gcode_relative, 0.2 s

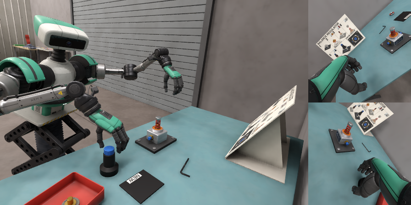R 564 -278 57, 0 0 -100, 97 26 0, 50, tips 15 14 124, 21 79 126, 4 80 125, -13 80 121, -27 82 109. L 660 175 163, 0 0 -100, -88 47 0, 45, tips 15 -17 125, 21 -76 126, 4 -76 125, -12 -76 122, -28 -79 109. Camera 849 -761 399, -27 91 -31, 95 31 7

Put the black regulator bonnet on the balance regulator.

T1 G91 G1 X1.1 Y0.0 Z-0.1 A0.0 B0.0 C0.0 S51.3
T1 M100 (thumb) -0.1 -1.3 0.0
T1 M100 (index) 0.3 1.5 0.0
T1 M100 (middle) 0.0 1.1 0.0
T1 M100 (ring) 0.0 1.1 0.0
T1 M100 (little) 0.1 1.3 -0.3
T2 G91 G1 X0.0 Y0.0 Z0.0 A0.0 B0.0 C0.0 S44.8
